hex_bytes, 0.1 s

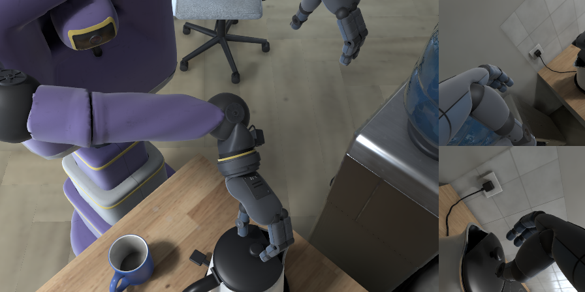R 54 635 249, -17 88 -45, 67 -23 -70, 43, tips 17 11 106, 26 69 107, 7 69 107. L 157 450 507, 0 100 0, -72 0 69, 83, tips 17 11 104, 26 -92 107, 7 -92 107. Camera 901, -1 83 56, 100 1 0

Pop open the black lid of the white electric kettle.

8147FB84D80B7FB80295A80080C8008007ED8008007ED800800800800800800800000800800800800800800800800800
